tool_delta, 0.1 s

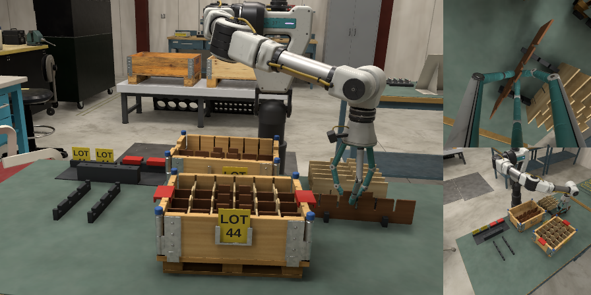R 336 441 965, 0 100 0, 12 0 99, 12, tips 0 -13 199, 11 6 199, -11 6 199. Base. Camera 507, 1 31 95, 100 -2 0

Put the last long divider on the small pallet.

R500500500500500500491t500505500i496497500m504497500
